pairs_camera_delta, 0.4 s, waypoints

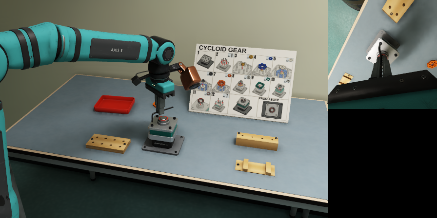R -14 5 1207, 1 87 49, -58 -39 71, 4. Camera 749, -1 -87 -49

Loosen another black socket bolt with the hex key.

position x=+3 y=+9 z=-4 rotation rx=+0.1 ry=+15.8 rz=+9.2 grip=-4
